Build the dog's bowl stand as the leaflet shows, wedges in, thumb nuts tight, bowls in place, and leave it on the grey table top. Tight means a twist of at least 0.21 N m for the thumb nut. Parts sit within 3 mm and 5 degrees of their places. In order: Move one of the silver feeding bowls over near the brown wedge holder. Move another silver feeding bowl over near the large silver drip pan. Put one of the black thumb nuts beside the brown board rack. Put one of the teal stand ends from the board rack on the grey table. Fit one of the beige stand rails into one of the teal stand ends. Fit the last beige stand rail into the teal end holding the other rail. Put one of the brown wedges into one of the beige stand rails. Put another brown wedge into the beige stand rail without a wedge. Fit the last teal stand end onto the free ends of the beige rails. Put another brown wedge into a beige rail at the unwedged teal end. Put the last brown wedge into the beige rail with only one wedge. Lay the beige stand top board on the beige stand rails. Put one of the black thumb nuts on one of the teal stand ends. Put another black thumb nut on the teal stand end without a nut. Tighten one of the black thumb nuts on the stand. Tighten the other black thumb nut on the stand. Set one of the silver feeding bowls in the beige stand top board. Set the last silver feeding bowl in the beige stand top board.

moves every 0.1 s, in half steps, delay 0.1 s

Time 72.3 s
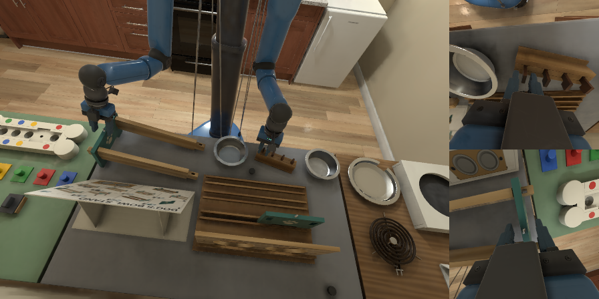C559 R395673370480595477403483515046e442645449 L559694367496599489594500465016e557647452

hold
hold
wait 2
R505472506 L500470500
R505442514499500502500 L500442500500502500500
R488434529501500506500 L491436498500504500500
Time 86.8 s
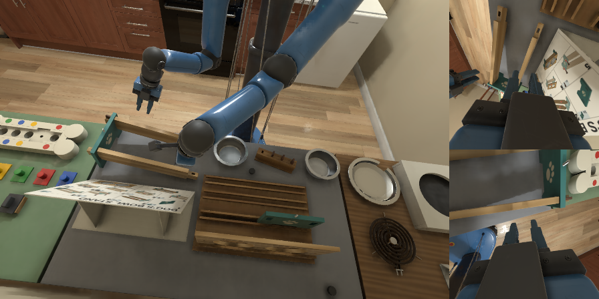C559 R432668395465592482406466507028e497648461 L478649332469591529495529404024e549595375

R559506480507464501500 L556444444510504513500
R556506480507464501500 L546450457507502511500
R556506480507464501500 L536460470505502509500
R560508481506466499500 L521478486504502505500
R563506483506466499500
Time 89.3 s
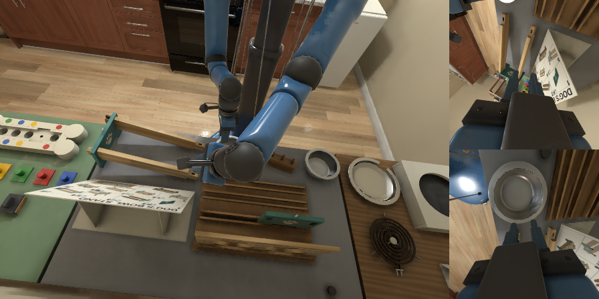C559 R516677370498599483514483402028e503647454 L493634318459583538488536407024e559588364

R558506487506466499500
R558504487506466499500
R560506488506464499500
R561510489506464502500
R561512489506464502500
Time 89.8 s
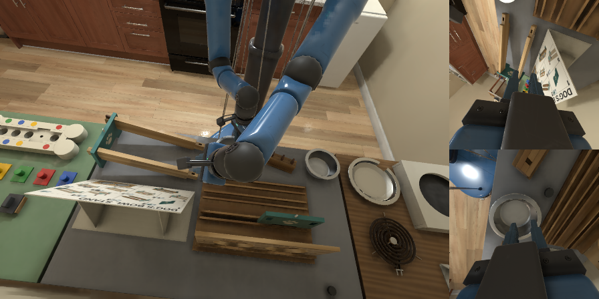C559 R532679367503599489546489412028e507645445 L493634318459583538488536407024e559588364

R560512491504464501500
R559510492506466499500
R559510495507466501500
R562510495506464502500
R566510493504464501500
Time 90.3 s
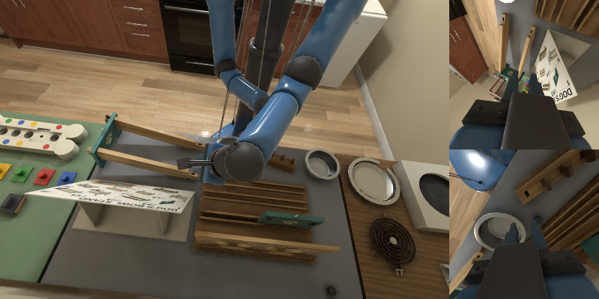C559 R549682364503600496573495432028e514642437 L493634318459583538488536407024e559588364

R567510491504466501500
R565512492505468504500
R553512493503472502500
R541508496502478501500
R521504499
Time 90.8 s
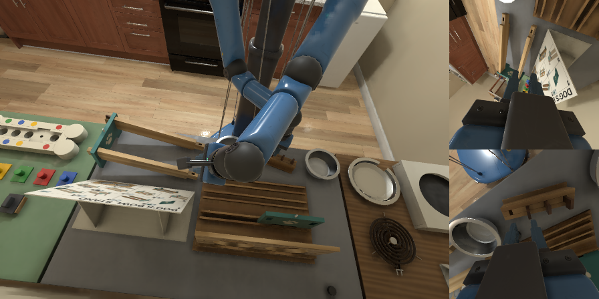C559 R566686362501600502591500458028e524637429 L493634318459583538488536407024e559588364

R504500501500498500500
hold
hold
R499516504501500498500
R499532504
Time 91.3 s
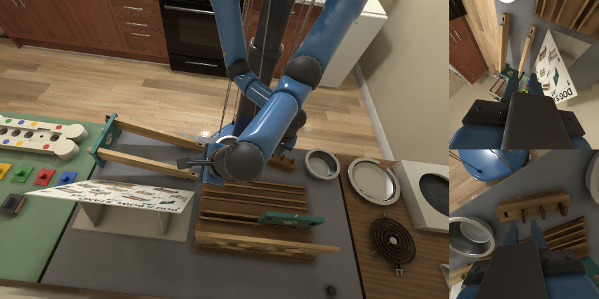C559 R569686362500600502593500463028e525636427 L493634318459583538488536407024e559588364

R499536504
R500530503
R500516503
R500504503
hold
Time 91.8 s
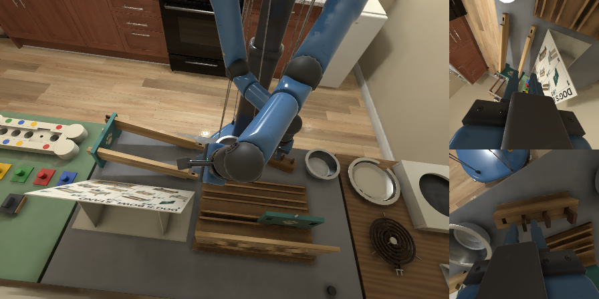C559 R569694363501600503593500463028e525636428 L493634318459583538488536407024e559588364

R500500500498500499472
hold
hold
hold
hold
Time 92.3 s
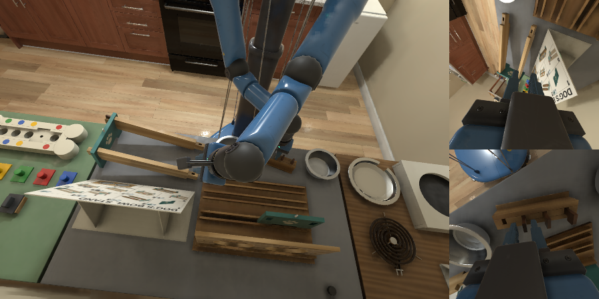C559 R569694363502600502593499463028e524637429 L493634318459583538488536407024e559588364

hold
hold
hold
hold
hold
R503470500 L515486487503496500500
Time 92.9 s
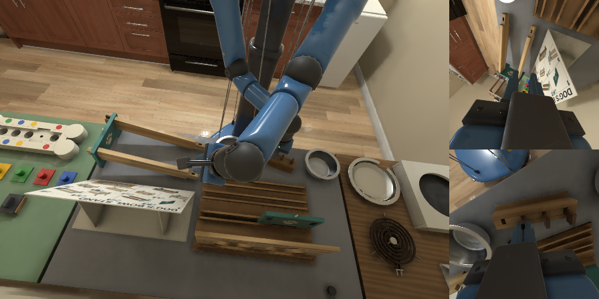C559 R569694363502600502593499463006e524637429 L493634318459583538488536407024e559588364

R501442498 L532472474506492499500
R489434494500502500500 L546464470507490501500
R472440491500506500500 L550464468508490499500
R441448488496512499500 L545468471507490498500
R412458483490516500500 L533476480506492499500
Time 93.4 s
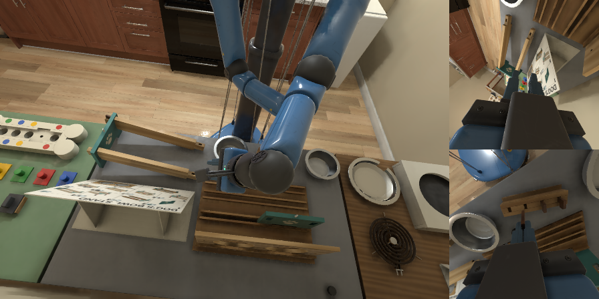C559 R565679361502600501592498460006e524637428 L503626311457581539495541409024e564584360

R393468481490518500500 L516488492
R387476479489520501500
R392482480490522503500
R397486479490522503500
R396486478492522504500
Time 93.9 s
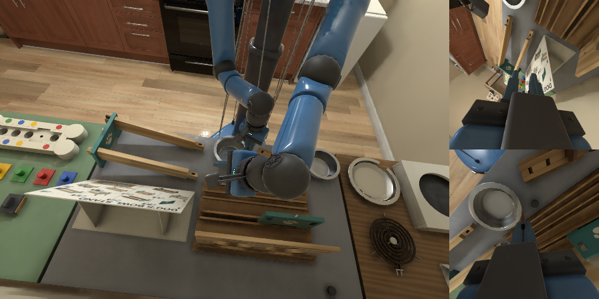C559 R536672356502600491582493444006e512641432 L506624309456581539498543410024e567582358

R393486478492522504500
R391488484494522505500
R390488488494522505500
R391488491495522504500
R391488491496522505500
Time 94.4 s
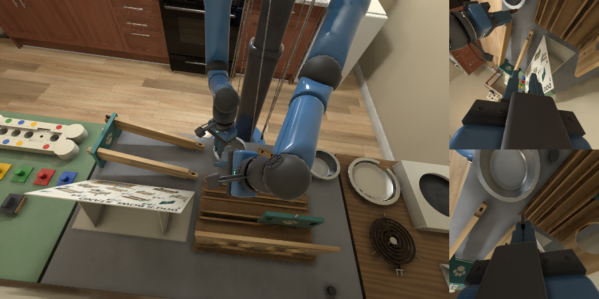C559 R506668351496599484569491428006e504642434 L506624309456581539498543410024e567582358

R391484491496522505500
R388482492496522505500
R388480492498522506500
R389480493499522504500
R388480497499522504500
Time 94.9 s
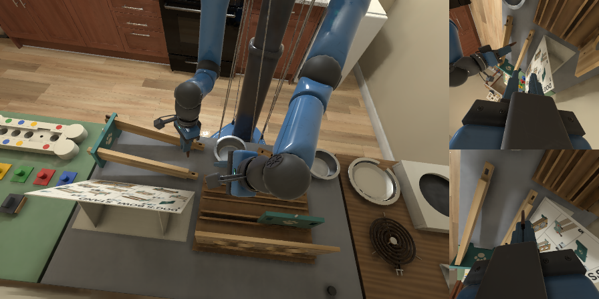C559 R478664349490598483554491417006e495641430 L506624309456581539498543410024e567582358

R389480500499522504500
R392478500500522503500
R393478498500522503500
R392480500502522504500
R390484501503522502500
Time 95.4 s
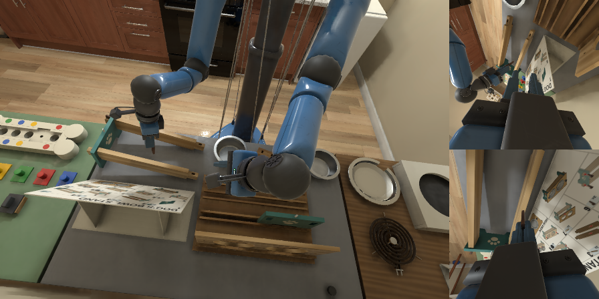C559 R444658348483598486534493406006e484636423 L506624309456581539498543410024e567582358

R394482504503522502500
R395480505502522504500
R394478506502524504500
R391478510502524501500
R393484511502524501500
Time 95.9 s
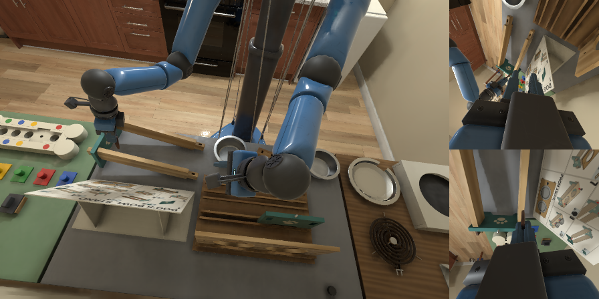C559 R417654349480598493515496401006e469627416 L506624309456581539498543410024e567582358

R395494512504526501500
R402514513504528501500
R414534510503526500500
R451546505502518501500
R486546502500510500500
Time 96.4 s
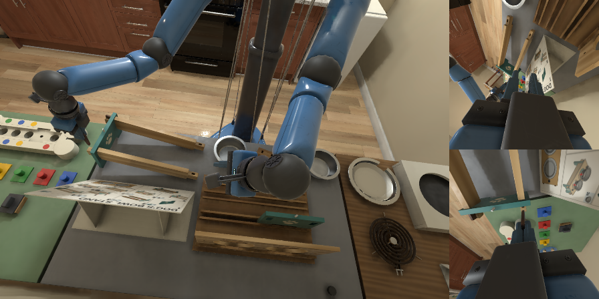C559 R388657353480598502488500401006e453612411 L506624309456581539498543410024e567582358

R503530500
hold
hold
hold
R504508501502500501500
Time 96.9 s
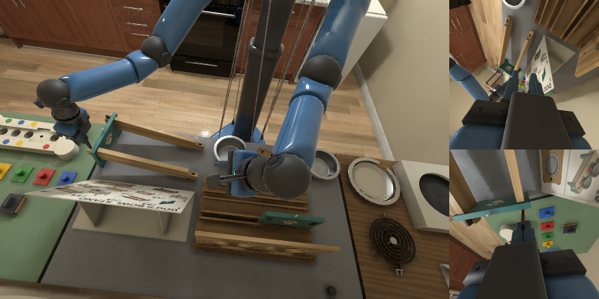C559 R387662352480598503485500401006e452611411 L506624309456581539498543410024e567582358

R507514501502500504500
R504514501
R502512501
R499512502
R497512500
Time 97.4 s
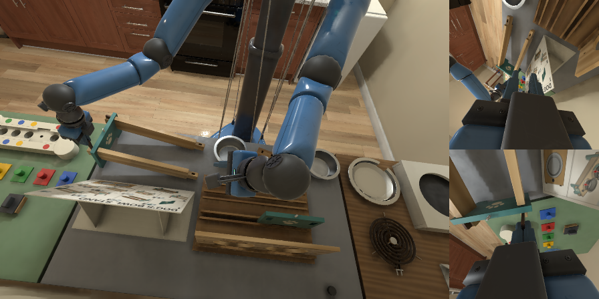C559 R388665353478597504485500401006e453613411 L506624309456581539498543410024e567582358

R497506500
hold
hold
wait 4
R503498500
hold
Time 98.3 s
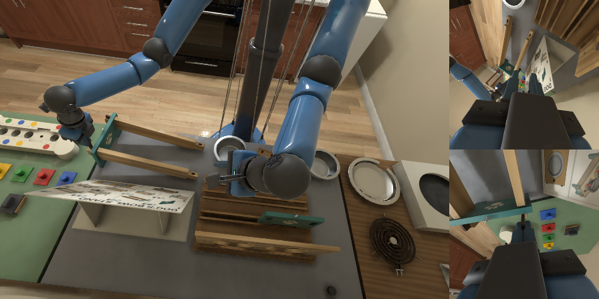C559 R388667353478598504485500401006e453612411 L506624309456581539498543410024e567582358

hold
R496520502
R493540502
R490542503
R489534501
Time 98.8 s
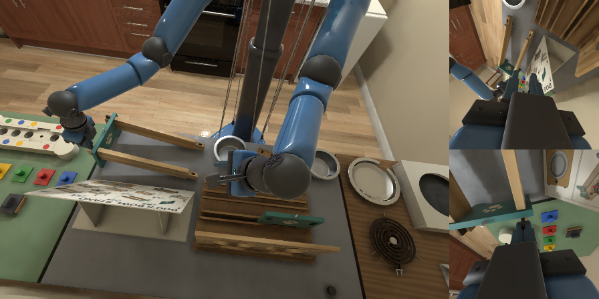C559 R387673353478598504485501401006e453612411 L506624309456581539498543410024e567582358

R489526501500500497500
R492518501498500496500
R496510502
hold
hold
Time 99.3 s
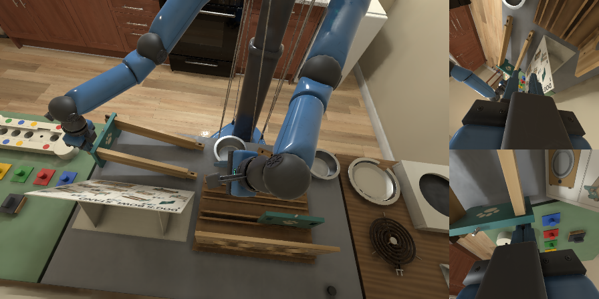C559 R385678353480598503485500401006e450608410 L506624309456581539498543410024e567582358

hold
R500504500501500498518
hold
hold
hold
hold
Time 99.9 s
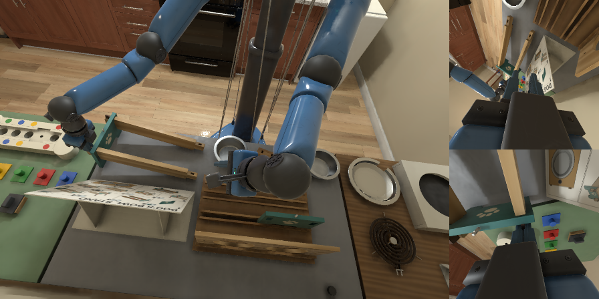C559 R385678353481598503485500401007e449607409 L507624309456581539498543410024e567582358

hold
R503484500 L515508494496502495522
R507458501499502502500 L538526484491504488500
R507442501497510500500 L561540474486504482500
R503436502493520499500 L580550468483506477500
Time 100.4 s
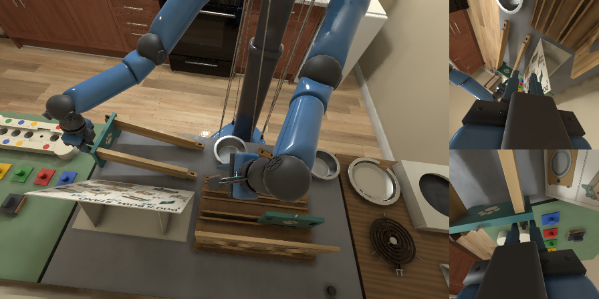C559 R385676353481598503485500401024e450609410 L508625308459583538498541409024e568582357

R502444504490528497522 L587552466480508474500
R506460505488532496500 L587556469481508473500
R509470505488532496500 L585552472481508473500
R509480505488534496500 L587548476481508473500
R511484506488534496500 L589546480482510471500
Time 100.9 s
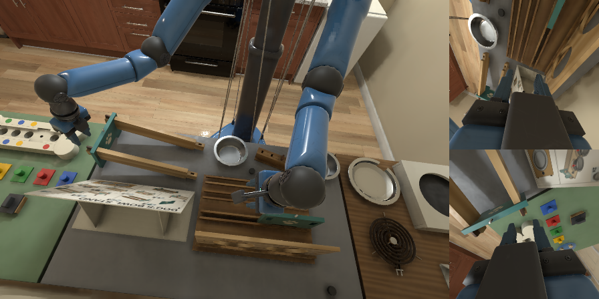C559 R387662353482598499463492408037e451613413 L531640299481595525500525403046e573591358

R514486505488532496500 L592546480482510471500
R514488505488532496500 L593548481484508472500
R514490508488534496500 L593552484485508473500
R514490508488534496500 L590556489485508473500
R514494508488532496500 L582560495486506476500
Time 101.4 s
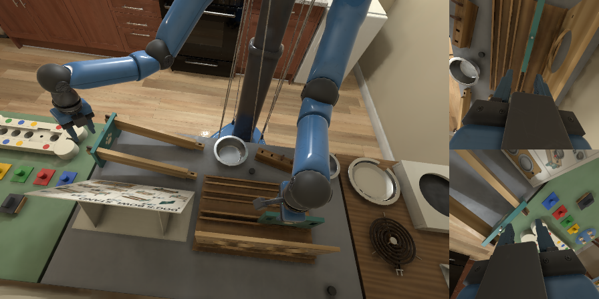C559 R390657355485598491433483428046e453617416 L558654293510599508495509400046e579604363

R513494510488532496500 L567558499487506480500
R513496510488534496500 L550546501491504485500
R511498509490534497500 L533530500495502491500
R510502510490532497500
R510506513488532496500
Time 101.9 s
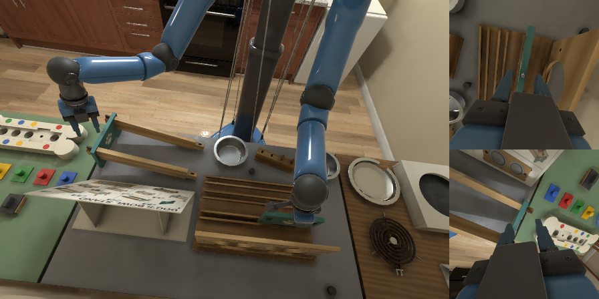C559 R394656357484598485413479455046e457623421 L575668292526596498492500400046e583614369

R509508515489534494500
R507514518489534494500
R505518519488532496500
R504528524488532496500
R501540528490534497500
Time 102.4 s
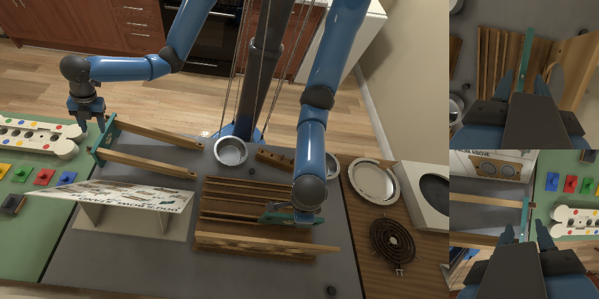C559 R396659361483596480403480487046e460629426 L575668292527596498491500400046e583614369

R497546530490530497500
R494544531491524498500
R494532524496514499500
R497514510498506499500
hold
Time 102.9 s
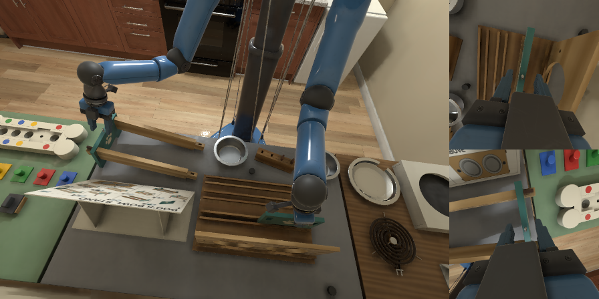C559 R395670369480595476402482513046e465635434 L575668292527596498491500400046e583614369

hold
hold
hold
R499518502502498501500 L506520502
R495540504 L509542505499502502500
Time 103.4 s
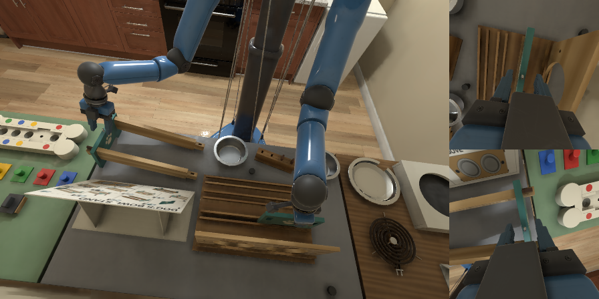C559 R395671369480595476403483514046e465635434 L575669292527596498491500400046e583614369

R490552503 L505556504
R488554503 L500560500
R489548504 L500554500500500500500
R493538502 L501542498
R497520500 L501522498
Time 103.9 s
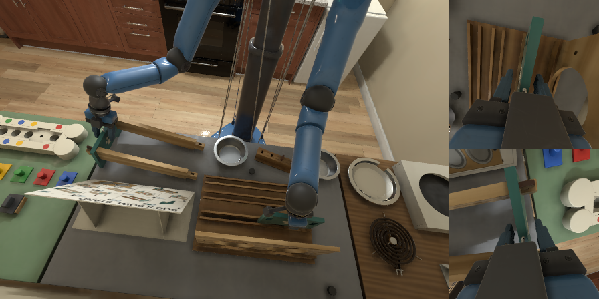C559 R392685370480595477402482513046e465635435 L576684292526596498491500400046e584615370

hold
hold
R502498501499500502460 L500498503500500500460
R502500501500500500460 L500500503500500500460
R500500500500500500460 L500500500500500500460
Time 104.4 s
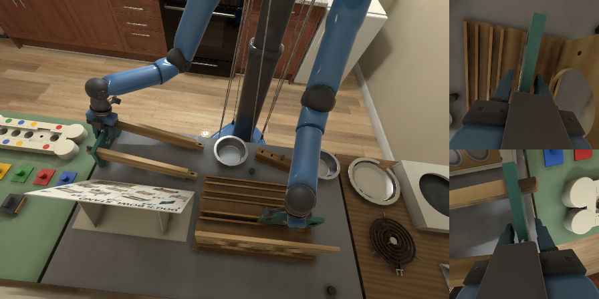C559 R392686370479595477403482513046e465635435 L576685292526596497491500400046e584614369

hold
R500500500500500500460
R502500501500500500471
L502498501500500500468
hold
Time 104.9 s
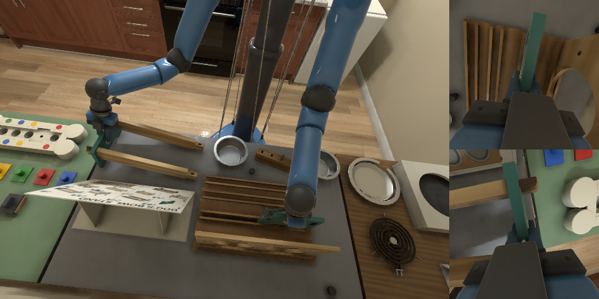C559 R392687370479595477403482513019e465635435 L576686292526596497491500400019e584614369

L500498500
hold
hold
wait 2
R500502500 L500474500
R500504500 L498448503500502500500
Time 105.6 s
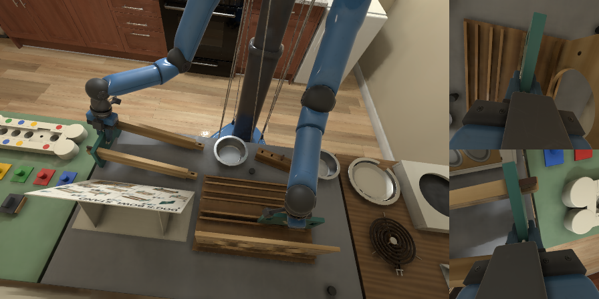C559 R392687370479595477403482513019e465635436 L577686292526596498491500400019e584614369

R499504502501500498500 L488436509500508500500
R497504500500500497500 L474434518502514501500
R496504502501500493500 L456442531502524501500
R493504502499500489500 L440456542500532500500
R492504501498500486500 L433470547501534498500
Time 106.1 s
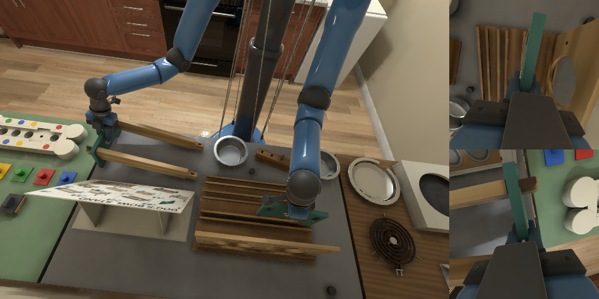C559 R392687370481595476402484514019e464635435 L571670296524597495479500402019e583620374

R489504501499500484500 L433478547503534500500
R486504502499500482500 L435486545502536501500
R486504502497500480500 L437490545499536502500
R488504503496500479500 L435492545500536500500
R489504504496502479500 L430494545502536501500
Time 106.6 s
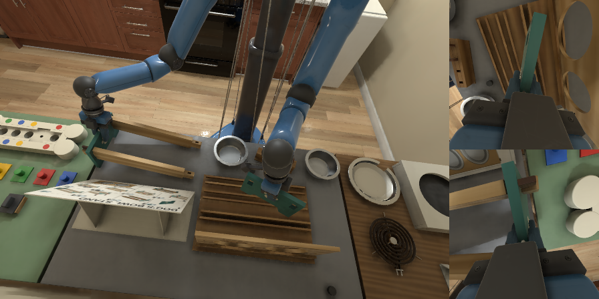C559 R389687370491597475401494513021e458630433 L554665309521597487448500415019e577627385

R492504504497500480500 L429494546502534501500
R494506505498500483500 L430494547500534500500
R496506505 L430496547499536502500
R499506504499500492500 L430498547500536503500
R499506504499500492500 L434498550500536503500
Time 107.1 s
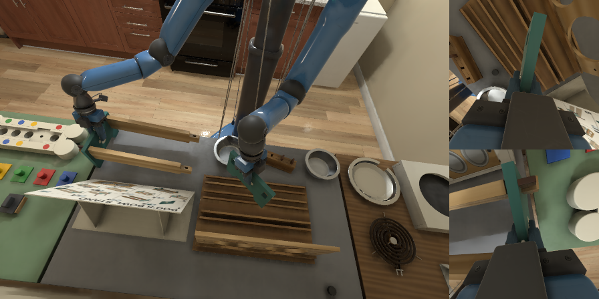C559 R386687370502596474401505513021e451625431 L536663320516597481424500435019e572630394

L434496553499536502500
R502506504 L434498553500534500500
L435502551500534500500
L435508551500536500500
L434514553499536502500
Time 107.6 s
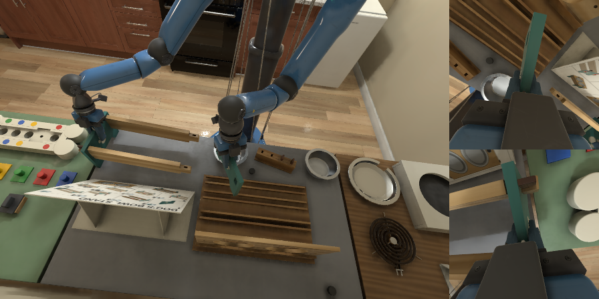C559 R386687370503596474401507513021e450624431 L517664336506597477405498467019e568632402

L435520551499536502500
L437528552500536500500
L438542554500534497500
L444554550497532498500
L458556538497522498500
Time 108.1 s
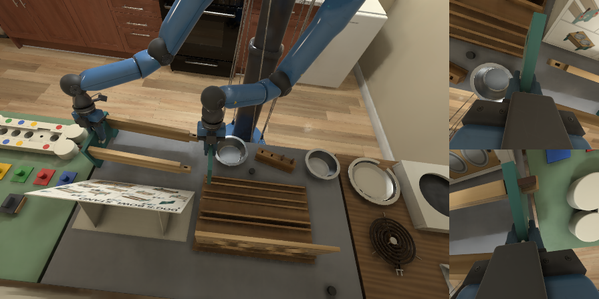C559 R386687370503596474401507513021e450624431 L499671350499597475400499502019e564633409

L473556525498512499500
L489550511500506500500
L498540503
L500520500
L500504500
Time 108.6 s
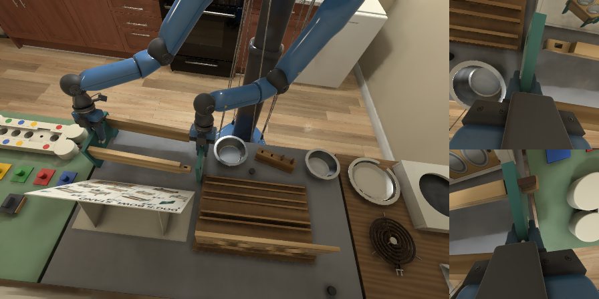C559 R386687370503596474401507513021e450624431 L493686356497596474401500514019e563634412

hold
hold
R498506503
R495508504
R491508505
R489508504 L497500500
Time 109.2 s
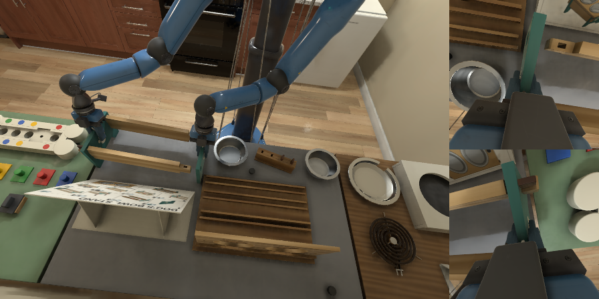C559 R386687370504596474401507513021e449624431 L493687356497596474401500513019e563634412

R492508504
hold
hold
hold
R496508502
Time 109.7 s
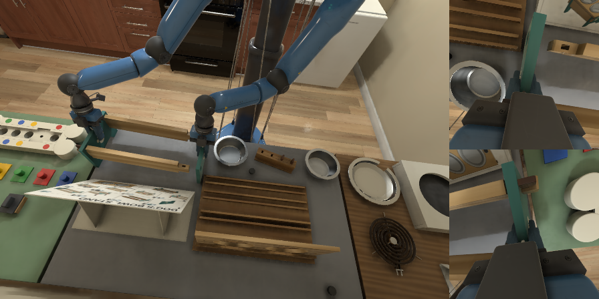C559 R384687371503596474401507513021e448623431 L493687356497596474401500513019e563634412

R492508504
R489508504
R490508503
hold
R499508502
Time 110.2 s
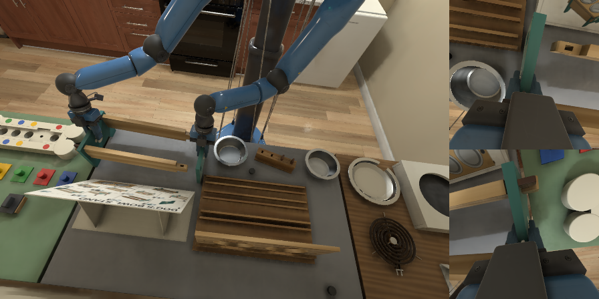C559 R382687371503596474401507513021e447621430 L493687356497596474401500513019e563634412

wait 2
R495510504
R492510504
R490510503
R490510503
hold
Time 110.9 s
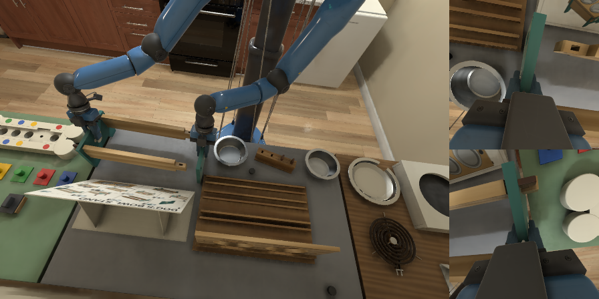C559 R381687371504596474401507513020e445620430 L493687356496596474401500513019e563634412

hold
hold
hold
L483498502
L466496504
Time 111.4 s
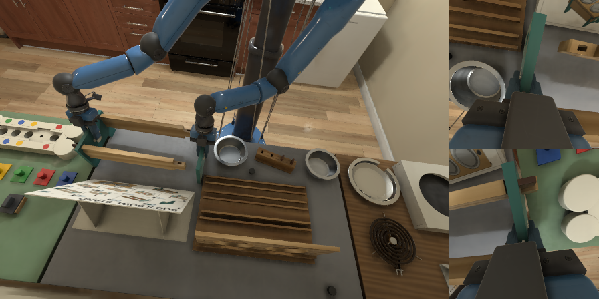C559 R380687371503596474401507513020e445619430 L493687356497596474401500513019e563634412

L455494506
L457496507503500500500
L462496506
L471494505
L476496504
